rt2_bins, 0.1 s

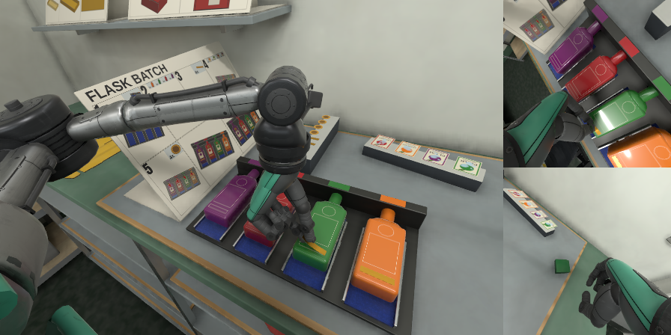R 520 -318 143, 0 0 -100, 100 -2 0, 3, tips 18 34 106, 18 60 108, 6 44 74, -10 40 66, -21 39 59. L 380 121 74, -7 -60 -79, 9 -80 60, 0, tips 15 -39 125, 17 -52 126, 6 -45 64, -10 -42 58, -22 -42 52. Base. Head 31 29. Camera 157 47 389, 65 46 -61, 51 -85 -9

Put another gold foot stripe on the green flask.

0 128 128 128 128 128 128 248 128 128 128 128 128 128 128 128 128 128 128 128 128 128 128 128 128 128 128 128 128 255 128 129 128 128 126 128 128 128 128 128 128 128 128 128 128 128 128 128 128 128
